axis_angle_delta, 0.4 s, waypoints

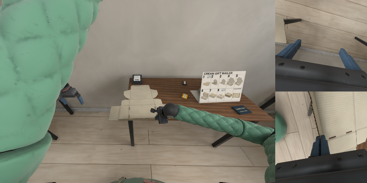R 541 -149 68, 33 22 -92, 94 4 35, 3. L 582 455 203, 0 0 -100, 0 100 0, 110. Base. Head 0 41. Camera 146 -3 698, 75 0 -67, 0 -100 0

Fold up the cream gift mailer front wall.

right position: 0.1 0.2 0.3; rotation: -0.04 0.99 -0.11 16.0; gripper: 0.0
left position: 0.0 0.0 0.0
base: 0.0 0.0 0.0
